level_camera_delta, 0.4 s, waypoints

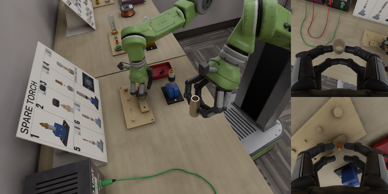R -84 613 566, 0 100 0, 34 0 94, 20, tips 19 -18 131, 18 18 130, -18 17 130, -18 -18 131. L 88 445 329, -49 83 -27, -48 1 88, 20, tips 18 17 131, 18 -20 131, -18 -5 131, -18 5 131. Base. Camera 640, -9 75 65, 99 12 0

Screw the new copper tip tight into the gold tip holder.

R500500500500501500488t500506500i500494500m500496500r500506500 L500500500501500500484t500492496i496512495m500512493r500488493 B500500500
